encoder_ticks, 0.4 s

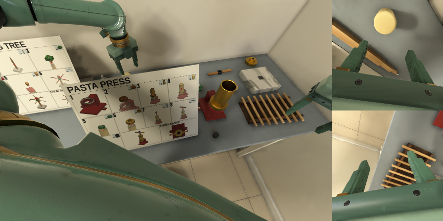R joints 116 55 -109 113 -112 99 -133, 444 -260 222, 0 0 -100, 37 93 0, 69. L joints 112 60 -123 94 120 -82 -56, 489 384 134, 0 0 -100, 94 -35 0, 68. Torso joints 331. Base. Camera 130 29 551, 46 21 -86, 42 -91 0
3362,2672,806,3335,771,3176,539,69,3319,2727,651,3118,3412,1113,1411,68,331,0,0,2048

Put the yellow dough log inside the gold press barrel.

3362,2672,806,3335,770,3176,538,69,3286,2750,643,3071,3391,1148,1457,68,331,0,0,2048
